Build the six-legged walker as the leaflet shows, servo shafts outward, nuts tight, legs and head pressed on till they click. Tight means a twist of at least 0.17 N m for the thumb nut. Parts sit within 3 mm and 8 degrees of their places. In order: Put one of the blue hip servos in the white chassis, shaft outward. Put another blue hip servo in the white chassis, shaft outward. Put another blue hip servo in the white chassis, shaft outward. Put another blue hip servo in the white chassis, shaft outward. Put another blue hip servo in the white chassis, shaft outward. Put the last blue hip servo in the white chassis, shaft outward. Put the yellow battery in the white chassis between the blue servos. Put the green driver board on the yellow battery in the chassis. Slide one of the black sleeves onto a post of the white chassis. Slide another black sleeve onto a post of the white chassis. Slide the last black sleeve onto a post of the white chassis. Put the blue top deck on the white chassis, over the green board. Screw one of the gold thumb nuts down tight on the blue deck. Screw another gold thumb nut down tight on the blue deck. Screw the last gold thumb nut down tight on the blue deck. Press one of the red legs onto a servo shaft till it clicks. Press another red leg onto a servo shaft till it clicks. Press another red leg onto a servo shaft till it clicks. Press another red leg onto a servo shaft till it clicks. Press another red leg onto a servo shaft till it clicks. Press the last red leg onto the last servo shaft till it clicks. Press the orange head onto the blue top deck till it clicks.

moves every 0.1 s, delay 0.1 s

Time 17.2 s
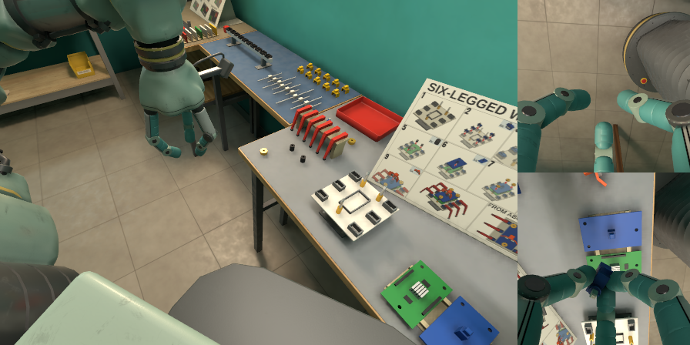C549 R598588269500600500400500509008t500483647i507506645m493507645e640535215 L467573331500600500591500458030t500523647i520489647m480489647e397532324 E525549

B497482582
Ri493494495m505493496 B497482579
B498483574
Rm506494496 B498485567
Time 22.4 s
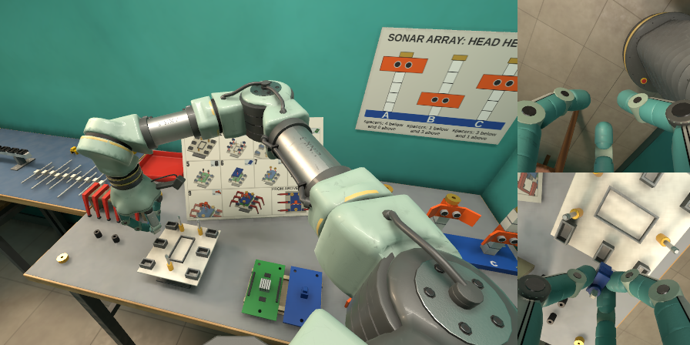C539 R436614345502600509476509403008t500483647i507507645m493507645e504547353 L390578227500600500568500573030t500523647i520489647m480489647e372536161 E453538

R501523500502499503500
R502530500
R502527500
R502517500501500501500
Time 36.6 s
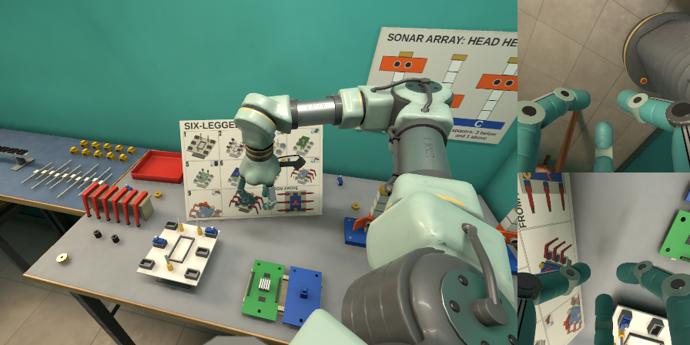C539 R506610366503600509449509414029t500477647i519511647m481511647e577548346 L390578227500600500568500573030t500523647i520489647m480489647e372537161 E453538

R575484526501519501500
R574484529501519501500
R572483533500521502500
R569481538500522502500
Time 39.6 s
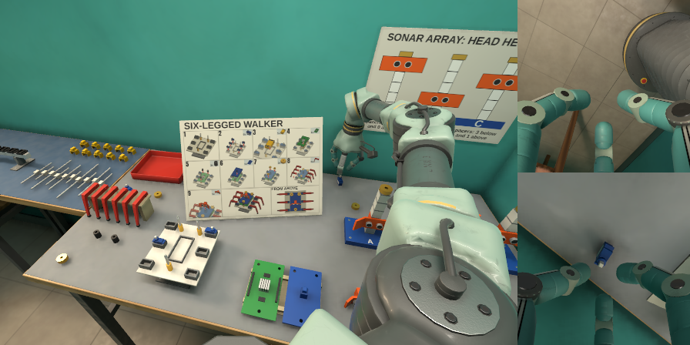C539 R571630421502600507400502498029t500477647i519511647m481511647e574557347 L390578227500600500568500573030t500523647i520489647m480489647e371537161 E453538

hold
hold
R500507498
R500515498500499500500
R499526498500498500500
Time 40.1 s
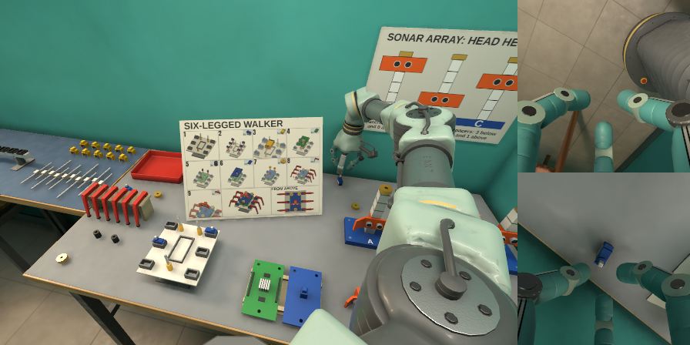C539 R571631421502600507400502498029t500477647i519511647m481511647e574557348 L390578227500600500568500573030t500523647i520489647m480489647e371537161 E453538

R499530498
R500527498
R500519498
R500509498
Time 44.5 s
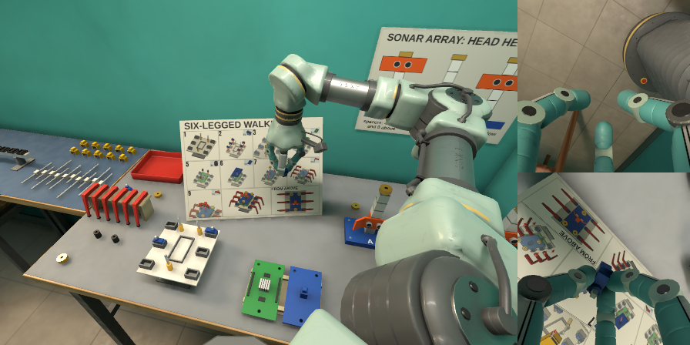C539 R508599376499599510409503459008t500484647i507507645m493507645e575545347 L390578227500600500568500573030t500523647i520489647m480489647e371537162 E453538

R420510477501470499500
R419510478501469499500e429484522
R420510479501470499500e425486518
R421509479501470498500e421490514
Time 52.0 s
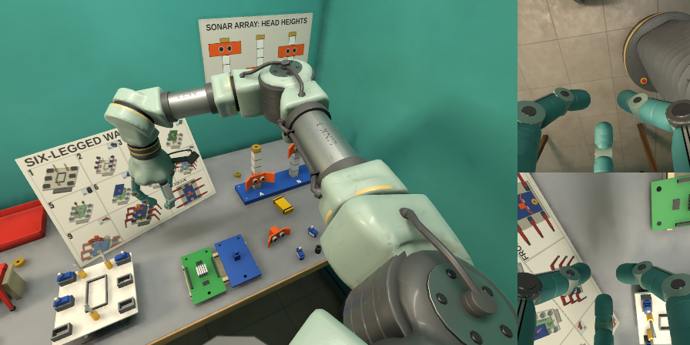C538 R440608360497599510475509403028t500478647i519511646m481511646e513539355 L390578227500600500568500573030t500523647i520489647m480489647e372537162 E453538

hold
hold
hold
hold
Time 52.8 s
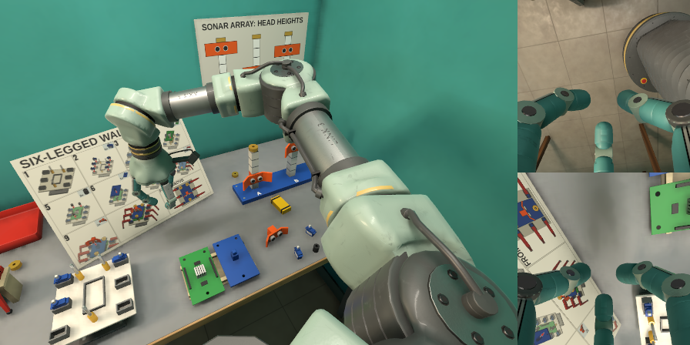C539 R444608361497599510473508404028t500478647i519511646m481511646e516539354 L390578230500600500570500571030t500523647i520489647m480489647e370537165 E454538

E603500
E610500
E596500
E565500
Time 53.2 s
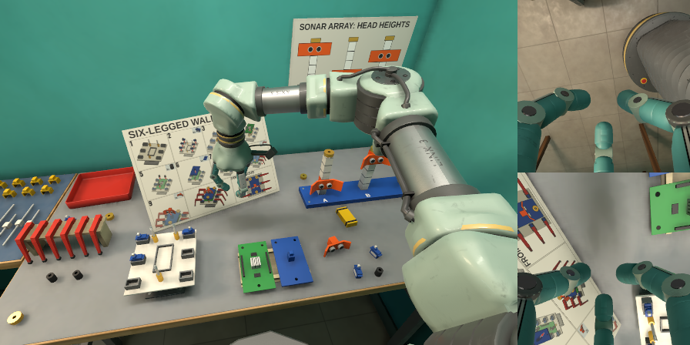C539 R501608372501599510438508422028t500478647i519511646m481511646e565539337 L401578271500600500592500539030t500523647i520489647m480489647e357537219 E477538

hold
hold
hold
hold
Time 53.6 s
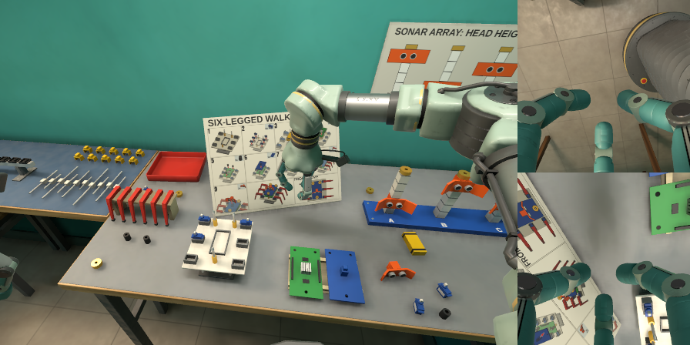C539 R525607369502599510426508434028t500478647i519511646m481511646e582539324 L410578287500600500597500523030t500523647i520489647m480489647e358537242 E487538

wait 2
R502493498500499500500
R505489494500496500500
R517490484499485499500
R531495472498472498500
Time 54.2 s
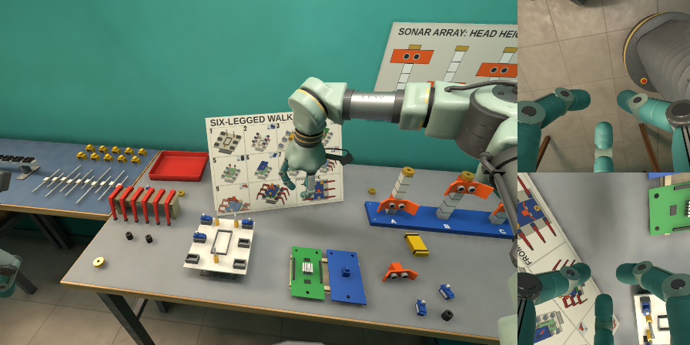C539 R527605367502599510429509430028t500478647i519511646m481511646e585537323 L410578287500600500597500522030t500523647i520489647m480489647e358537242 E487538

R544504461497460497500
R552512454497452497500
R556518450497449497500
R557520448496447497500
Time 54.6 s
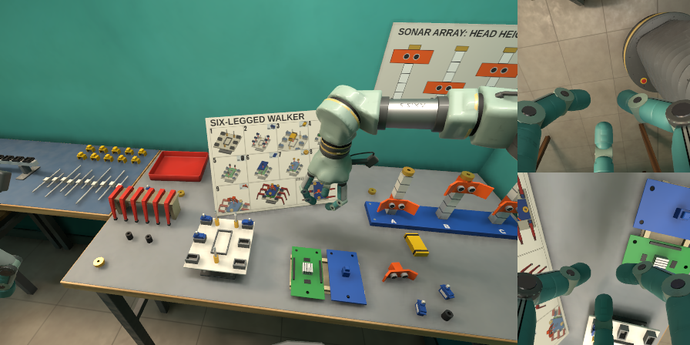C539 R542608354501600508471508405028t500478647i519511646m481511646e602537314 L410578287500600500597500522030t500523647i520489647m480489647e358537243 E487538

R556520448496447497500
R555520448496447497500
R555520449497447497500
R555520448497447498500
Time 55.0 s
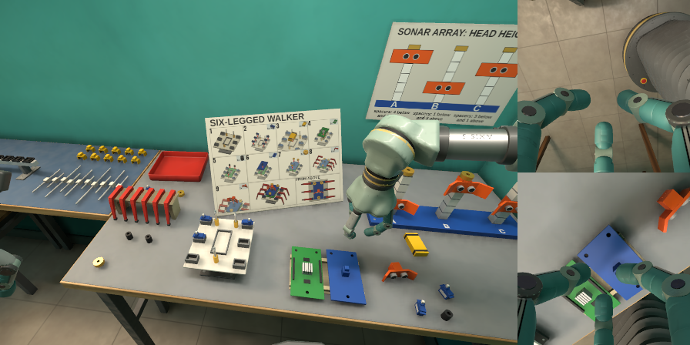C539 R560615337501600505530504405028t500478647i519511646m481511646e619541299 L410578287500600500597500522030t500523647i520489647m480489647e358537243 E487538

R556521448497447499500
R555521448497447499500
R554521450497448499500
R551521453497451499500
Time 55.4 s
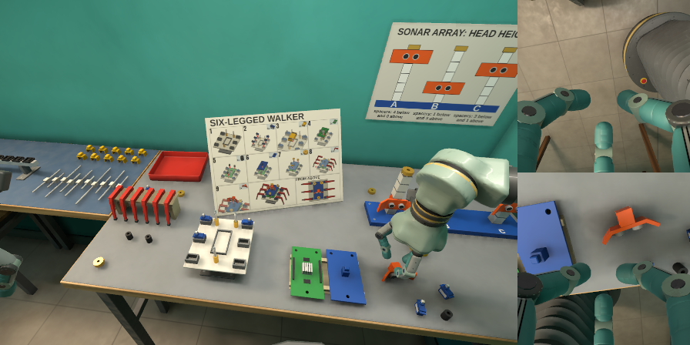C539 R578623321500600502578501438028t500478647i519511646m481511646e633550277 L410578287500600500597500522030t500523647i520489647m480489647e358537243 E487538

R541519462498460499500
R529516472498471500500
R515510484499483500500
hold
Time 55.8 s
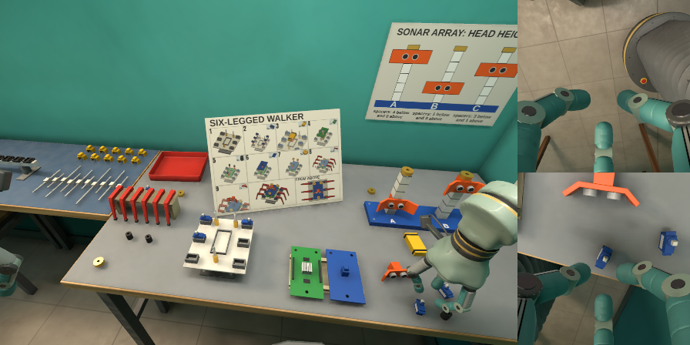C538 R590629311499600500596501471028t500478647i519511646m481511646e638558261 L410578287500600500597500522030t500523647i520489647m480489647e358537244 E487538

hold
R500499499
hold
hold
R500507499
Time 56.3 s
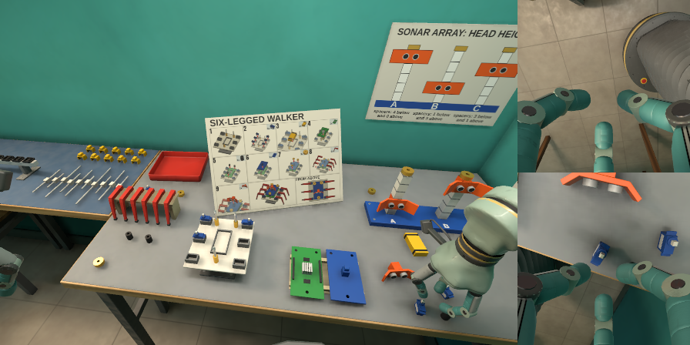C539 R590629310500600500596500474028t500478647i519511646m481511646e639559260 L410578287500600500597500522030t500523647i520489647m480489647e358537243 E487538

R499517500
R499528501500500499500
R499532502
R499529500
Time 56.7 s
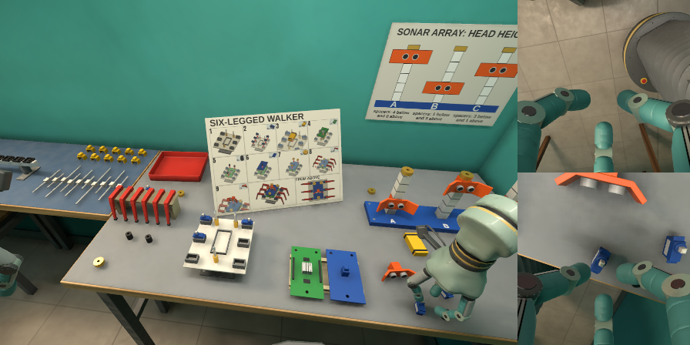C539 R590637311500600500596500474028t500478647i519511646m481511646e638558263 L410578287500600500597500522030t500523647i520489647m480489647e358537243 E487538

R499521499
hold
R500504499
R500500499
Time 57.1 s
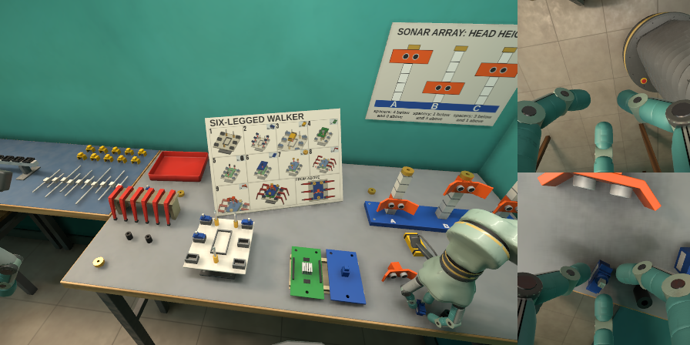C539 R590642311500600500596499474028t500478647i519511646m481511646e637557266 L410578287500600500597500522030t500523647i520489647m480489647e358537243 E487538

hold
hold
Rt500504500i497498500m503498500
Rt500505500m504498500
Rt500505500i497498500m504498500
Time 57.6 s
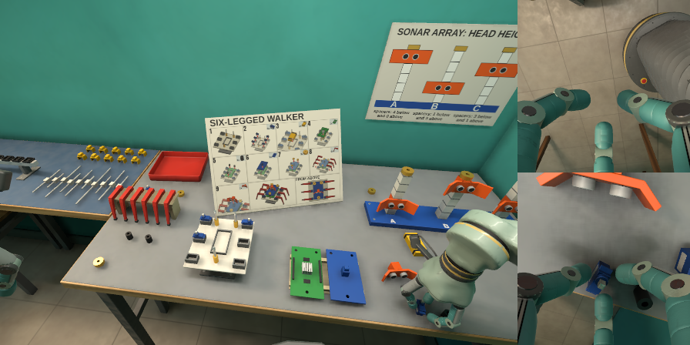C539 R590642311500600500596500474023t500481647i517510646m483510646e637557266 L410578287500600500597500522030t500523647i520489647m480489647e358537243 E487538

Rt500505500i496498500m504498500
Rt500505500i496498500m504498500
Rt500500499i496497500m504497500
Rt500499500i496497500m499500500
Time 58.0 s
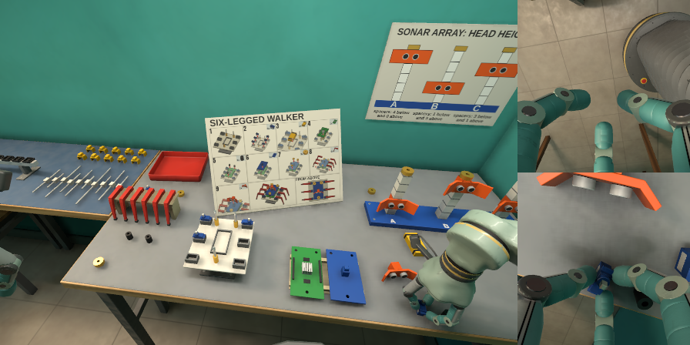C539 R590642311500600500596500474017t500484647i514509647m486509647e637557266 L410578287500600500597500522030t500523647i520489647m480489647e358537243 E487538

Ri495496500
Ri499499499m501499499
Rt500505497i496497497m506496497
Rt500509496i493495495m511493495
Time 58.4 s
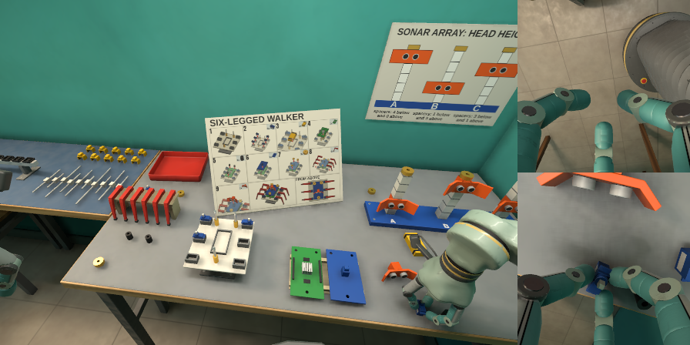C539 R590642311500600500596500474015t500482647i511507646m487508646e637557266 L410578287500600500597500522030t500523647i520489647m480489647e358537243 E487538

Rt500511495i491494494m511493494
R499498499i493494496m508493496
R497493499500501500500t500509496i494494496m506494496
R493488500500503500500i494494496
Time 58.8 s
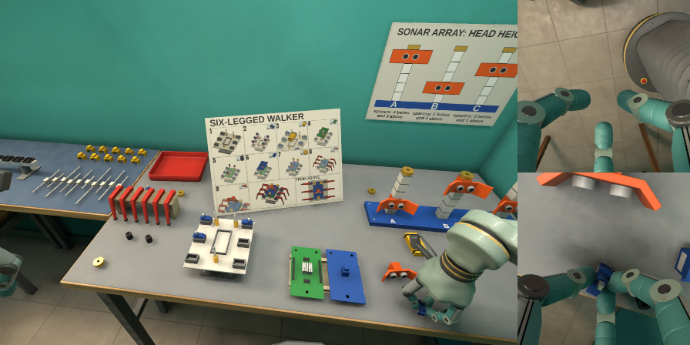C539 R590642310500600500596500473008t500483646i507507644m493507644e637557266 L410578287500600500597500522030t500523647i520489647m480489647e358537243 E487538

R479482503501508500500
R464478506501514500500
R446477509502521500500e480489551 Le500501501
R436477511502526500500
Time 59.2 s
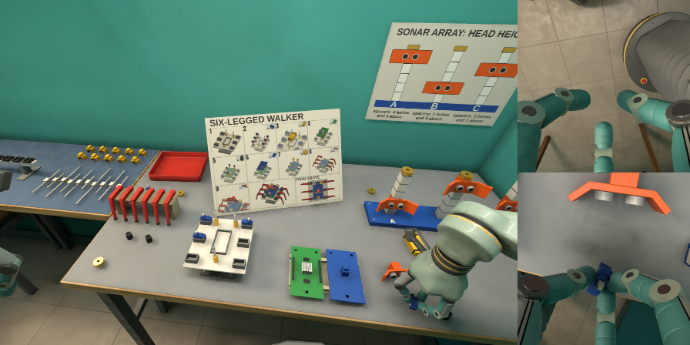C539 R580636313500600501592500461008t500483646i507507644m493507644e634554274 L410578287500600500597500522030t500523647i520489647m480489647e358537243 E487538

R429479511502528501500
R427479511502529501500
R427479511502529501500
R427479511502529501500
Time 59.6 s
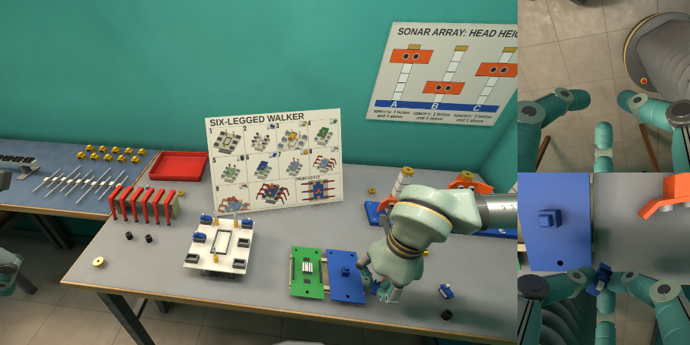C539 R557629317501600503575501434008t500483646i507507644m493507644e622551297 L410578287500600500597500522030t500523647i520489647m480489647e358537243 E487538

R427479511502529501500e437492562
R427479511502530502500e435493555
R427479511502530502500
R428479511502530502500
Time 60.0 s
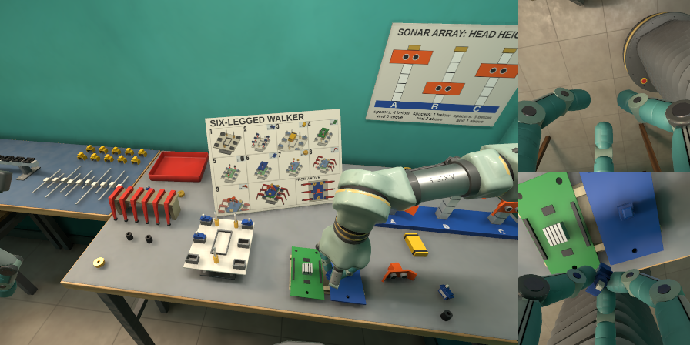C539 R533623321501600505549504413008t500483646i507507644m493507644e601549316 L410578287500600500597500522030t500523647i520489647m480489647e358537243 E487538

R428479511502529502500
R428479512503529502500
R428480511503529502500
R429480511503529503500
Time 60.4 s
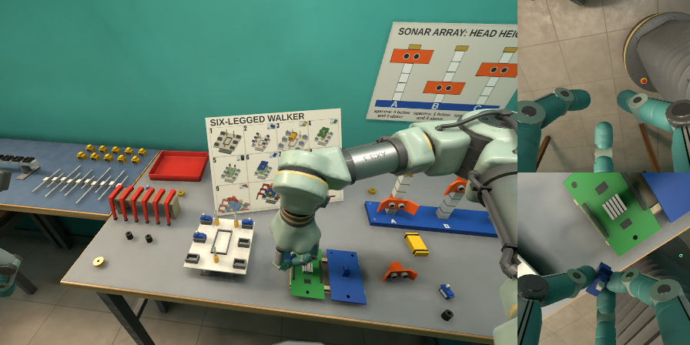C539 R510616325502600507518507402008t500483646i507507644m493507644e578548327 L410578287500600500597500522030t500523647i520489647m480489647e358537243 E487538

R434484510502527503500
R443488509502523503500
R460496506501516502500
R477502503501510501500
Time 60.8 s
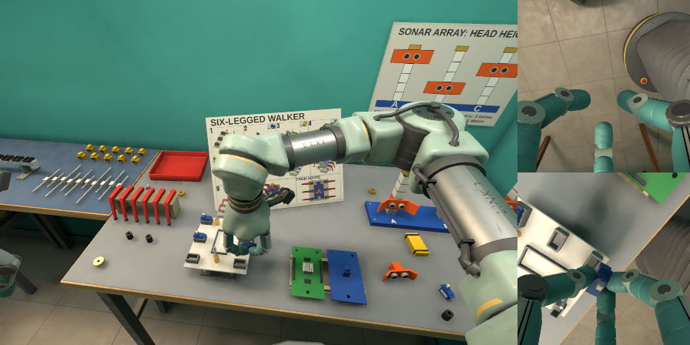C539 R490612329501600509491509401008t500483646i507507644m493507644e559548331 L410578287500600500597500522030t500523647i520489647m480489647e359537243 E487538

R491504501
hold
hold
hold
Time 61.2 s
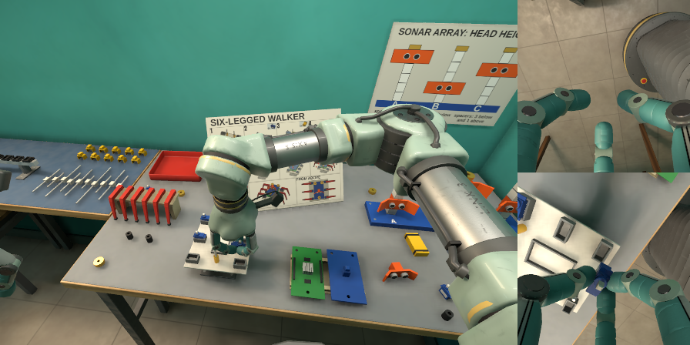C539 R487614329501600509486509401008t500483646i507507644m493507644e556549331 L410578287500600500597500522030t500523647i520489647m480489647e359537243 E487538

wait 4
R502499500
hold
hold
R502511501500500501500
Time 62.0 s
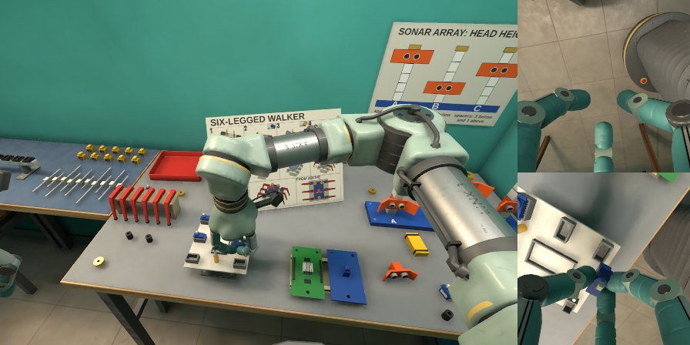C539 R487614329501600509487509401008t500483646i507507644m493507644e556549331 L410578287500600500597500522030t500523647i520489647m480489647e359537243 E487538

R503524502
R503531502
R503529501
R502518500
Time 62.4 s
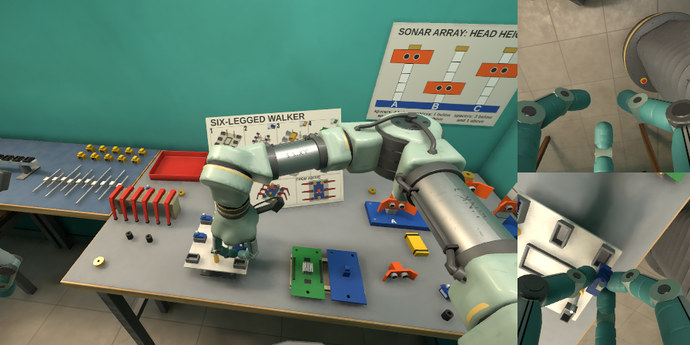C539 R488621330501600509487509401008t500483646i507507644m493507644e557555331 L410578287500600500597500522030t500523647i520489647m480489647e359537243 E487538

R501509499501500501500
hold
hold
hold
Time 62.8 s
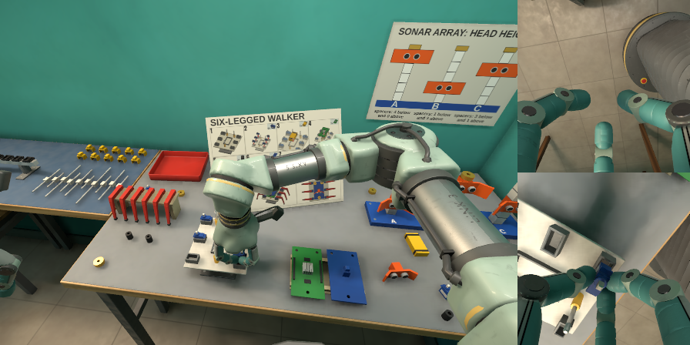C539 R488625330500600510487510401008t500483646i507507644m493507644e557557331 L410578287500600500597500522030t500523647i520489647m480489647e359537243 E487538

hold
R501500499
R501502499
R501505499
R501506499499500501500
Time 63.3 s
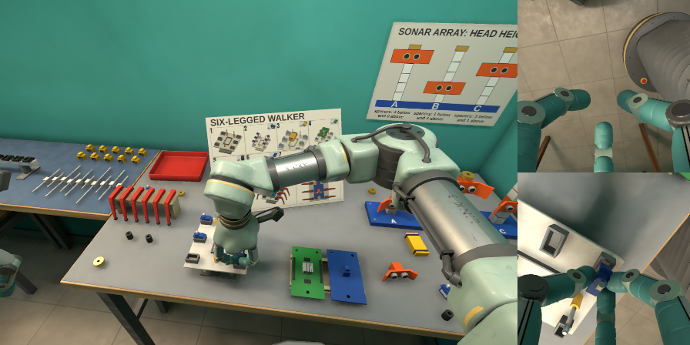C539 R488625330500600510487510401008t500483646i507507644m493507644e557557331 L410578287500600500597500522030t500523647i520489647m480489647e359537243 E487538

R501506499
R501506499
R501506499
R502505499
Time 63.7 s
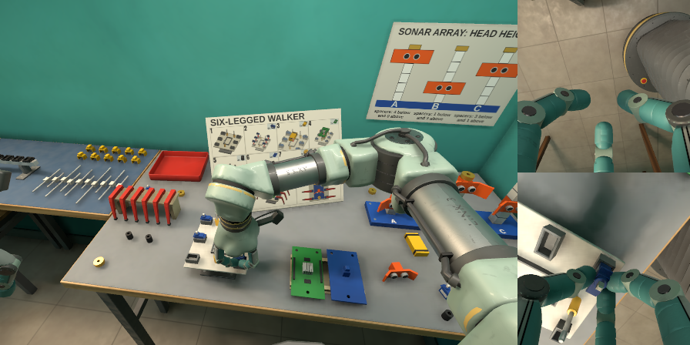C539 R487628330499600509487508401008t500483646i507507644m493507644e557559331 L410578287500600500597500522030t500523647i520489647m480489647e359537243 E487538

hold
hold
hold
Ri495494497
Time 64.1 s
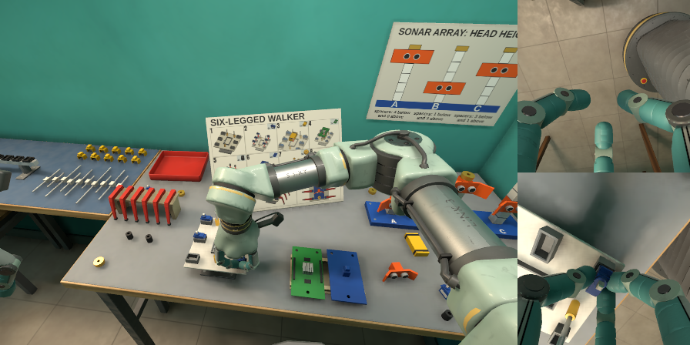C539 R488629330499600509487509401008t500483646i507507644m493507644e558560331 L410578287500600500597500522030t500523647i520489647m480489647e359537243 E487538

Rt500505498i500497499m501497499
R501498500t500499499i507501501m493501501
R502496500t500495500i512504502m488504502
R503492499500499500500t500495500i512504502m488504502
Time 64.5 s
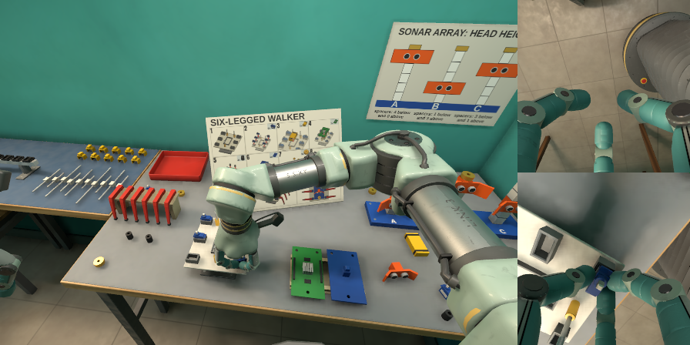C539 R488629330499600509486508401015t500481646i511508645m488508645e558560331 L410578287500600500597500522030t500523647i520489647m480489647e359537243 E487538

R508489499500497500500t500496501i510504502m490504502
R524487497500490499500i504502501m496502501
R544487496500481498500t500499500i501500500m499500500
R563491494499473497500t500501500m501500500
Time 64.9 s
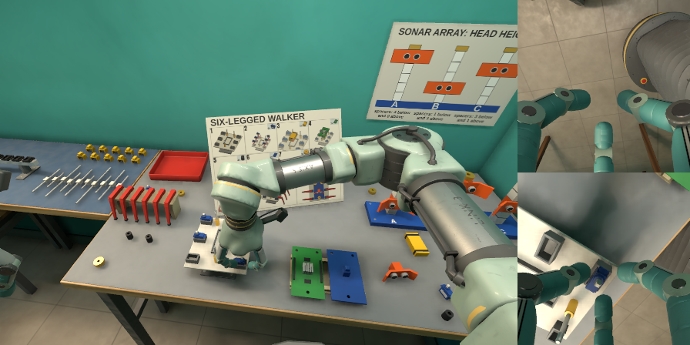C539 R494625330499600509496509400030t500477647i520511647m480511647e564556331 L410578287500600500597500522030t500523647i520489647m480489647e359537243 E487538

R575496493499467497500
R580499493498465497500i499500500m501500500
R582501492498464497500
R582501493498464497500
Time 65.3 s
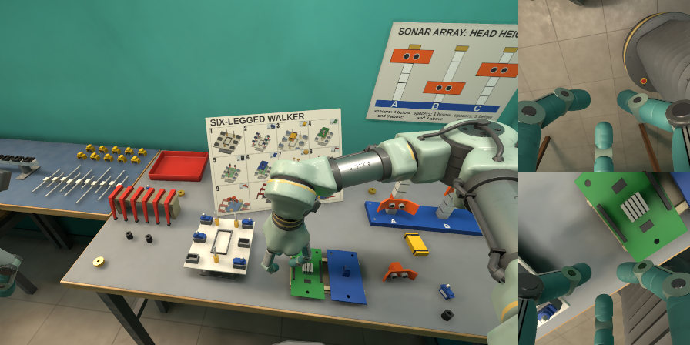C539 R518625328500600507533507406028t500478647i519511647m481511646e587552324 L410578287500600500597500522030t500523647i520489647m480489647e358537243 E487538

R582502492498463498500
R582502492498463498500e572488449
R582502492498463498500
R582502493498463498500
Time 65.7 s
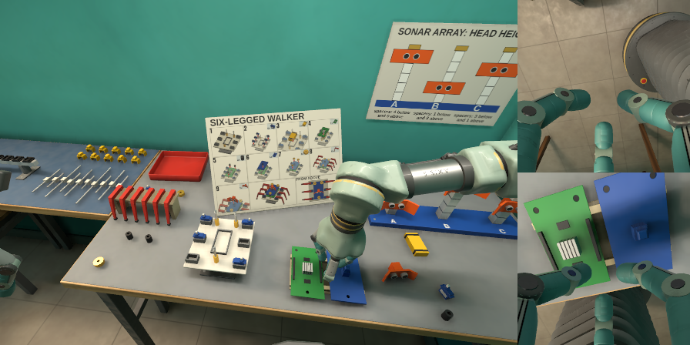C539 R545626325499600505569504427028t500478647i519511647m481511646e612548307 L410578287500600500597500522030t500523647i520489647m480489647e358537243 E487538

R582502493498463498500
R582502493499463498500
R582502492499463498500
R581502492499463498500
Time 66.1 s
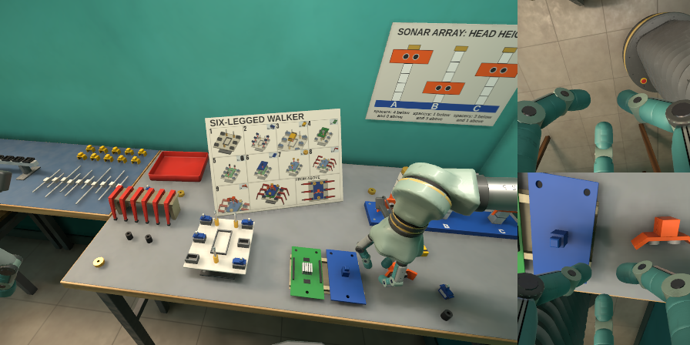C539 R572627323499600503592502461028t500478647i519511647m481511646e630550284 L410578287500600500597500522030t500523647i520489647m480489647e358537243 E487538

R581503492498463498500
R579503493498463499500
R575504493498465499500
R561505494499471499500
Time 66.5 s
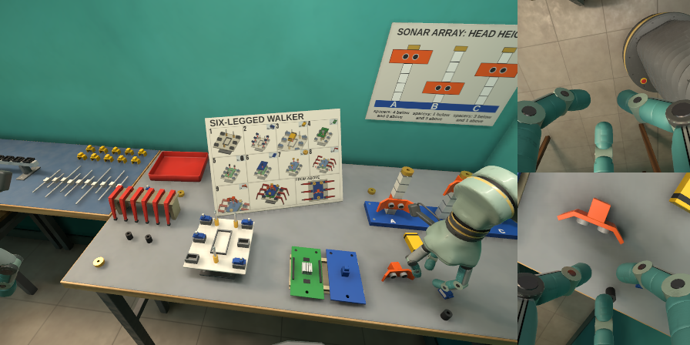C539 R598628321499600501600501501028t500478647i519511647m481511646e638556264 L410578287500600500597500522030t500523647i520489647m480489647e358537243 E487538

R544507495499479499500
R525505497500488499500
R511502498500494499500
hold
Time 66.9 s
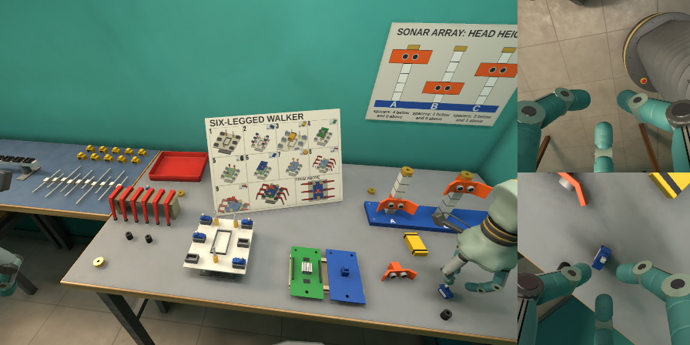C539 R609630320499600500598501519028t500478647i519511647m481511646e639558257 L410578287500600500597500522030t500523647i520489647m480489647e358537243 E487538

hold
R499499499
hold
R499503499
R499510499
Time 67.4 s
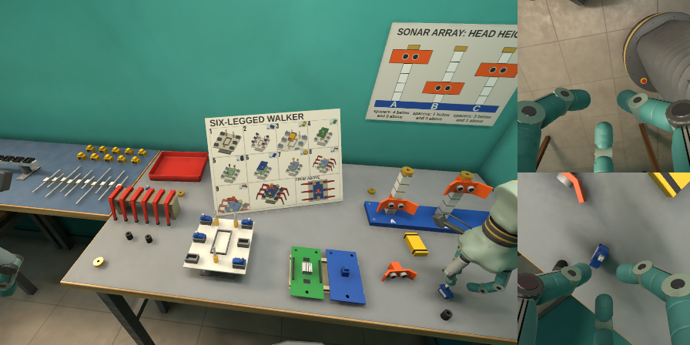C539 R610630320500600500598500520028t500478647i519511647m481511646e639558257 L410578287500600500597500522030t500523647i520489647m480489647e358537243 E487538

R498519499
R499527499
R499528499
R500523499
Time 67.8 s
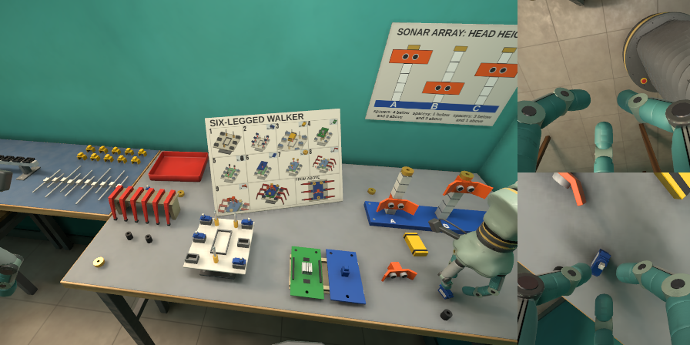C539 R609637320500600500598500520028t500478647i519511647m481511646e639558260 L410578287500600500597500522030t500523647i520489647m480489647e358537243 E487538

R499514499
hold
hold
hold
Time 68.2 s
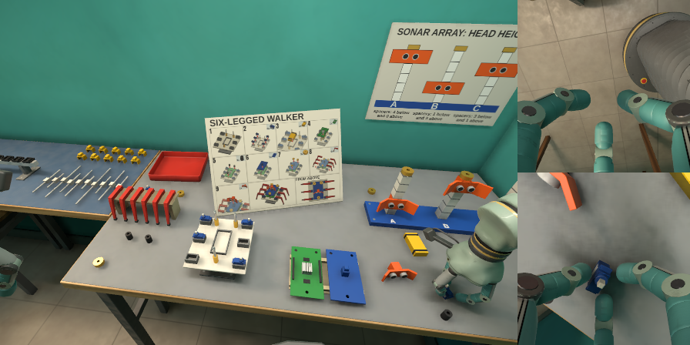C539 R609642320500600500598500520028t500478647i519511647m481511646e638558261 L410578287500600500597500522030t500523647i520489647m480489647e358537243 E487538

hold
hold
hold
R498498499
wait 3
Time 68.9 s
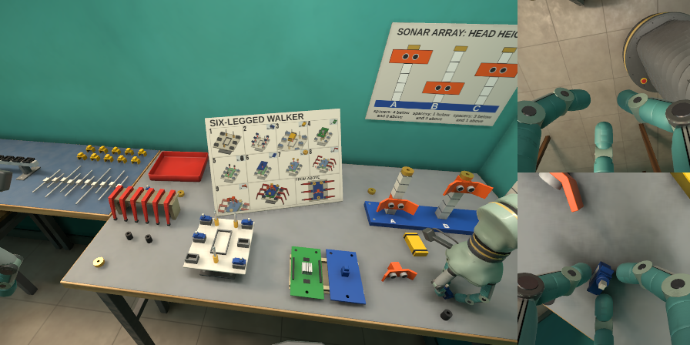C539 R609642320500600500598500520028t500478647i519511647m481511646e638558261 L410578287500600500597500522030t500523647i520489647m480489647e358537243 E487538

hold
Rt500506500i496497500m504498500
hold
Rt500506500i496497500m504497500
Rt500506500i495497500m504497500
Rt500501500i499500500m504497500
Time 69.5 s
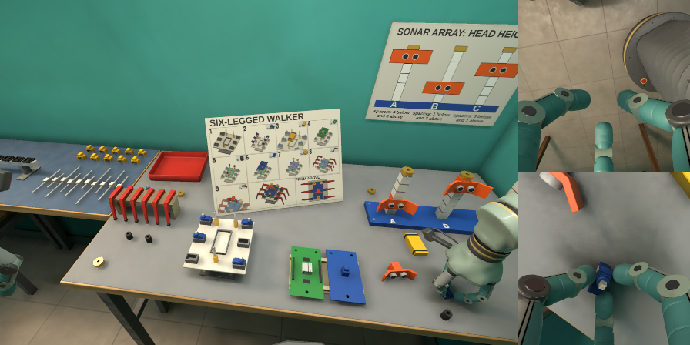C539 R609642320500600500598500520019t500484647i516509647m484510647e638557261 L410578287500600500597500522030t500523647i520489647m480489647e358537243 E487538

Rt500500499m505497500
Rm506496499
Rt500504499i498498499m502498499
Rt500508497i494496497m504497497
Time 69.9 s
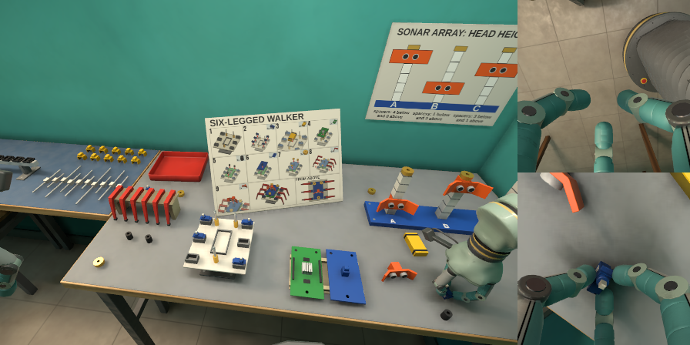C539 R609642320500600500598500520017t500483647i515509647m488508647e638558261 L410578287500600500597500522030t500523647i520489647m480489647e358537243 E487538

Rt500511496i490493495m507495495
Rt500512495i489492494m510492494
Ri491492495m508492495
R498496499500501500500t500510495i495493496m505492496
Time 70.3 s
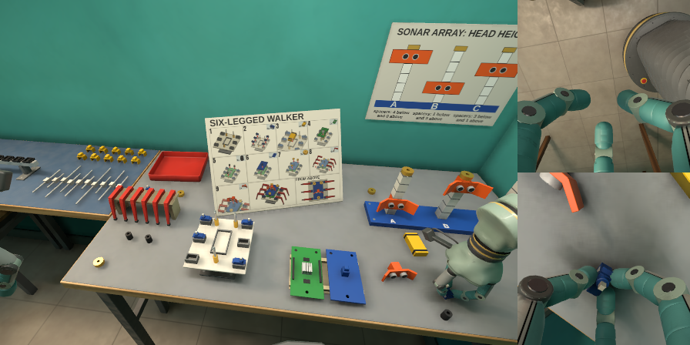C539 R609642320500600500598500520009t500485647i509508645m492508645e638558261 L410578287500600500597500522030t500523647i520489647m480489647e358537243 E487538

R495491498500502500500t500511495i496494497m506493496
R484486497501507500500i495494497
R466483496501515500500
R447482495501523500500
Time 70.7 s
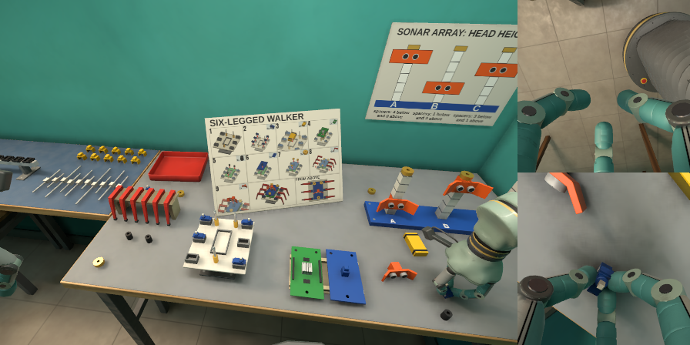C539 R606640320500600500599500516008t500485647i508508644m493508645e638557262 L410578287500600500597500522030t500523647i520489647m480489647e358537243 E487538

R433484494501529500500
R425486493502532500500
R422487493502534500500
R421488493502535501500
